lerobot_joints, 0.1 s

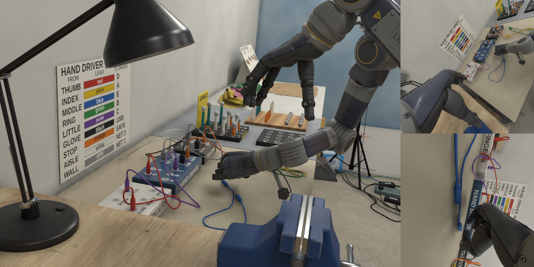R joints 66 20 -106 95 -44 -78 17, 475 -254 25, 16 -81 -56, 98 20 0, 8, tips 17 30 107, 18 64 108, 6 43 74, -10 40 66, -21 39 60. L joints 47 78 -49 99 86 -93 -9, 480 168 338, 5 2 -100, -59 81 -2, 96, tips 15 12 123, 21 -106 124, 4 -106 125, -13 -107 122, -28 -104 102. Torso joints 598. Base. Camera 745 901 500, -15 -95 -28, -99 14 6
{"right_j1.pos": 66.1, "right_j2.pos": 20.4, "right_j3.pos": -106.2, "right_j4.pos": 95.0, "right_j5.pos": -43.7, "right_j6.pos": -78.1, "right_j7.pos": 17.1, "right_grip.pos": 9, "right_thumb_x.pos": 17.5, "right_thumb_y.pos": 30.1, "right_thumb_z.pos": 106.8, "right_index_x.pos": 17.9, "right_index_y.pos": 63.9, "right_index_z.pos": 108.0, "right_middle_x.pos": 5.9, "right_middle_y.pos": 43.3, "right_middle_z.pos": 74.5, "right_ring_x.pos": -9.8, "right_ring_y.pos": 40.4, "right_ring_z.pos": 66.2, "right_little_x.pos": -20.6, "right_little_y.pos": 39.3, "right_little_z.pos": 59.7, "left_j1.pos": 47.4, "left_j2.pos": 78.2, "left_j3.pos": -49.4, "left_j4.pos": 99.0, "left_j5.pos": 85.7, "left_j6.pos": -93.4, "left_j7.pos": -9.3, "left_grip.pos": 100, "left_thumb_x.pos": 15.1, "left_thumb_y.pos": 12.0, "left_thumb_z.pos": 123.1, "left_index_x.pos": 21.1, "left_index_y.pos": -105.7, "left_index_z.pos": 124.2, "left_middle_x.pos": 4.0, "left_middle_y.pos": -106.2, "left_middle_z.pos": 125.3, "left_ring_x.pos": -12.5, "left_ring_y.pos": -106.9, "left_ring_z.pos": 121.5, "left_little_x.pos": -28.1, "left_little_y.pos": -104.4, "left_little_z.pos": 102.2, "t1.pos": 598.1, "forward.pos": 0.0, "left.pos": 0.0, "turn_left.pos": 0.0}

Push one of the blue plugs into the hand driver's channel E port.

{"right_j1.pos": 67.6, "right_j2.pos": 21.0, "right_j3.pos": -108.0, "right_j4.pos": 92.3, "right_j5.pos": -43.9, "right_j6.pos": -75.9, "right_j7.pos": 19.9, "right_grip.pos": 9, "right_thumb_x.pos": 18.1, "right_thumb_y.pos": 30.2, "right_thumb_z.pos": 106.0, "right_index_x.pos": 17.9, "right_index_y.pos": 64.1, "right_index_z.pos": 107.7, "right_middle_x.pos": 5.8, "right_middle_y.pos": 43.3, "right_middle_z.pos": 74.6, "right_ring_x.pos": -9.9, "right_ring_y.pos": 39.7, "right_ring_z.pos": 66.0, "right_little_x.pos": -21.2, "right_little_y.pos": 39.3, "right_little_z.pos": 59.5, "left_j1.pos": 47.4, "left_j2.pos": 78.2, "left_j3.pos": -49.4, "left_j4.pos": 99.0, "left_j5.pos": 85.7, "left_j6.pos": -93.4, "left_j7.pos": -9.3, "left_grip.pos": 100, "left_thumb_x.pos": 15.1, "left_thumb_y.pos": 12.0, "left_thumb_z.pos": 123.1, "left_index_x.pos": 21.1, "left_index_y.pos": -105.7, "left_index_z.pos": 124.2, "left_middle_x.pos": 4.0, "left_middle_y.pos": -106.2, "left_middle_z.pos": 125.3, "left_ring_x.pos": -12.5, "left_ring_y.pos": -106.9, "left_ring_z.pos": 121.5, "left_little_x.pos": -28.1, "left_little_y.pos": -104.4, "left_little_z.pos": 102.2, "t1.pos": 598.1, "forward.pos": -0.1, "left.pos": 0.1, "turn_left.pos": 0.0}
